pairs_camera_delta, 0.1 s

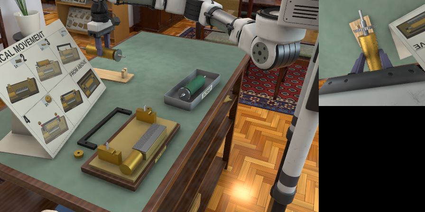R -221 -221 1180, -1 85 53, -44 47 -76, 41. Base. Camera 1391, 0 -85 -52

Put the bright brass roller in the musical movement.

position x=+25 y=+21 z=-45 rotation rx=+0.0 ry=+12.8 rz=+7.9 grip=-10 | base forward=+0 left=+0 turn_left=+0.0
